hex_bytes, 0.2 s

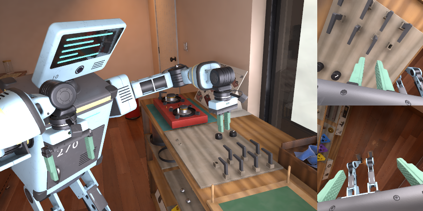R -269 370 600, 0 100 0, -60 0 -80, 110. L 228 435 902, 3 100 -6, -85 0 -52, 24. Base. Camera 1479, -3 33 94, 100 8 0

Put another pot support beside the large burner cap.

80080080080080080000092E8398BA7ED8029D5C92800800800
